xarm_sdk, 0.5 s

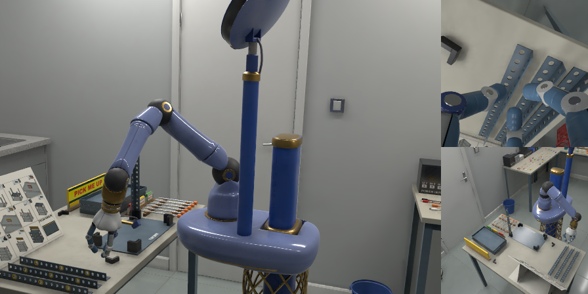R 342 406 100, 24 -2 -97, 11 99 1, 22, tips 0 -19 147, 17 9 146, -17 10 147. Base. Camera -469 1615 738, 32 -93 -20, -94 -33 3
arm.set_servo_cartesian([341.7, 406.2, 100.4, 179.6, 14.2, 173.4])
arm.set_gripper_position(133)
arm.move_thumb(0.0, -18.8, 146.7)
arm.move_index(16.8, 9.3, 146.4)
arm.move_middle(-16.7, 9.5, 146.6)
base.move(0.0, 0.0, 0.0)

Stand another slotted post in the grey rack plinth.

arm.set_servo_cartesian([338.5, 418.0, 77.7, 180.1, 15.1, 179.0])
arm.set_gripper_position(135)
arm.move_index(16.3, 8.9, 146.4)
arm.move_middle(-16.6, 9.6, 146.6)
